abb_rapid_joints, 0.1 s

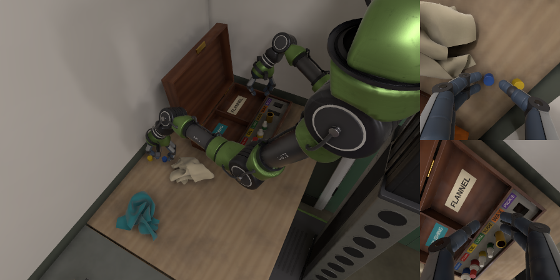R joints 24 -11 118 35 -87 120, 411 -300 119, -1 0 -100, -77 -64 0, 34, tips 0 -26 145, 12 25 146, -12 25 147. L joints -15 21 65 -32 -59 -125, 632 127 32, 0 0 -100, 86 50 0, 30, tips 0 24 145, 12 -23 147, -12 -23 147. Torso joints 736. Base. Camera 114 593 983, 33 -52 -79, -87 -49 -3
T_ROB_R: MoveAbsJ [24.2,-11.4,117.9,35.2,-87.2,120.3], vmax, fine, tool0;
T_ROB_R: g_MoveTo 34.2;
T_ROB_R: Set_thumb [0.0,-26.2,145.0];
T_ROB_R: Set_index [11.5,25.4,146.5];
T_ROB_R: Set_middle [-11.5,24.9,146.7];
T_ROB_L: MoveAbsJ [-14.8,20.6,65.0,-32.2,-59.1,-124.8], vmax, fine, tool0;
T_ROB_L: g_MoveTo 29.9;
T_ROB_L: Set_thumb [0.0,24.1,145.3];
T_ROB_L: Set_index [11.5,-22.8,146.5];
T_ROB_L: Set_middle [-11.5,-23.1,146.8];
Set_torso [735.8];
Set_base [0.0,0.0,0.0];

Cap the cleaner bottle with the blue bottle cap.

T_ROB_R: g_MoveTo 34.5;
T_ROB_R: Set_thumb [0.0,-25.4,145.1];
T_ROB_R: Set_index [11.5,25.5,146.4];
T_ROB_R: Set_middle [-11.5,25.2,146.8];
T_ROB_L: MoveAbsJ [-14.8,21.0,63.3,-32.6,-57.9,-123.9], vmax, fine, tool0;
T_ROB_L: Set_thumb [0.0,24.3,145.3];
T_ROB_L: Set_index [11.5,-22.7,146.6];
T_ROB_L: Set_middle [-11.5,-23.2,146.7];
